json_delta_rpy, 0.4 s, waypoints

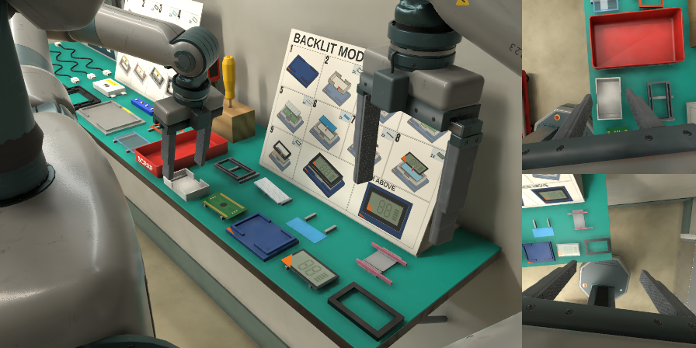R 442 14 229, 0 0 -100, 0 -100 0, 128. L 328 517 52, -8 25 -97, 95 30 0, 68. Camera 90 -356 550, 37 78 -50, 90 -43 -1

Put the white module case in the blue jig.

{"right": {"position": {"x": 0.0, "y": -0.1, "z": 0.0}, "rotation": {"roll": 0.1, "pitch": -0.1, "yaw": 0.0}}, "left": {"position": {"x": -1.1, "y": -2.8, "z": -34.7}, "rotation": {"roll": -0.1, "pitch": 0.1, "yaw": -5.1}}}
